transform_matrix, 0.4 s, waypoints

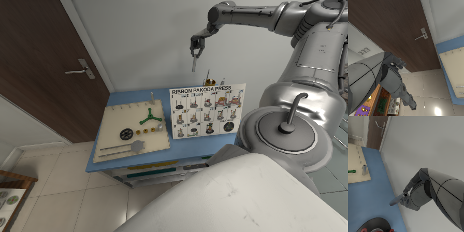R 644 -575 331, 0 1 -100, 97 25 1, 5, tips 16 36 134, 18 65 135, 7 48 68, -11 46 60. L 583 313 465, 0 0 -100, -100 0 0, 104, tips 9 10 133, 25 -112 135, 7 -113 135, -11 -113 131. Base. Head -35 50. Camera 118 -45 641, 52 -37 -77, -57 -82 0
right matrix: -0.247 0.969 0.004 0.644 0.969 0.247 0.007 -0.575 0.006 0.006 -1.000 0.331; gripper: 0.005; thumb: 0.016 0.036 0.134; index: 0.018 0.065 0.135; middle: 0.007 0.048 0.068; ring: -0.011 0.046 0.060
left matrix: 0.001 -1.000 -0.003 0.583 -1.000 -0.001 -0.001 0.313 0.001 0.003 -1.000 0.465; gripper: 0.104; thumb: 0.009 0.010 0.133; index: 0.025 -0.112 0.135; middle: 0.007 -0.113 0.135; ring: -0.011 -0.113 0.131
base: 0.000 0.000 0.000
head: -0.611 0.879

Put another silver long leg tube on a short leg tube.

right matrix: -0.190 0.982 0.000 0.606 0.982 0.190 0.006 -0.684 0.006 0.001 -1.000 0.350; gripper: 0.000; thumb: 0.018 0.055 0.127; index: 0.020 0.045 0.128; ring: -0.011 0.045 0.061
left matrix: 0.001 -1.000 -0.002 0.583 -1.000 -0.001 -0.001 0.313 0.001 0.002 -1.000 0.465
head: -0.609 0.879
